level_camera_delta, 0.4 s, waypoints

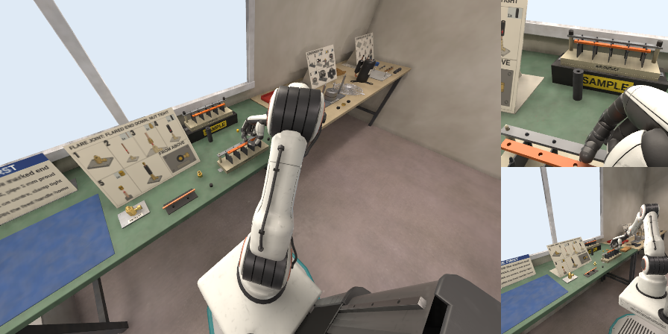R -19 567 675, -40 86 -32, -62 0 78, 1, tips 25 49 155, 26 78 157, 10 64 89, -14 61 80, -32 60 72. Base. Head -41 48. Camera 669, 0 74 67, 100 0 0

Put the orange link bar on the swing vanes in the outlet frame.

R502509499499499499499t501505498i501497498m500500501r500500500l501499500 B500500500 E501500
